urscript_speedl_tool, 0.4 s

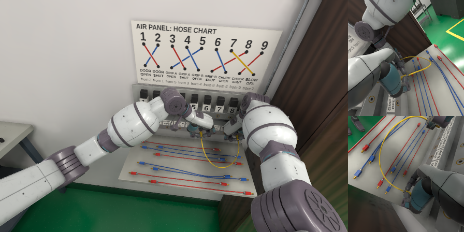R 362 606 577, 51 85 12, -85 48 21, 0, tips 25 44 133, 27 71 136, 9 55 80. L 151 536 523, 12 98 19, -99 13 -2, 0, tips 24 -44 134, 27 -72 135, 9 -56 80. Base. Camera 708, 3 63 78, 100 -4 0

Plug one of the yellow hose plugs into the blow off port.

speedl(in_tool([-0.001, 0.002, 0.002, 0.00, 0.00, 0.00]), a=5) # right
rq_move(255) # right
set_thumb([0.000, 0.005, -0.003]) # right
set_index([0.000, -0.003, -0.003]) # right
set_middle([0.000, 0.000, 0.000]) # right
speedl(in_tool([0.000, 0.000, 0.000, 0.00, 0.00, 0.00]), a=5) # left
rq_move(255) # left
set_thumb([0.000, 0.000, 0.000]) # left
set_index([0.000, 0.000, 0.000]) # left
set_middle([0.000, 0.000, 0.000]) # left
set_base([0.000, 0.000, 0.000])
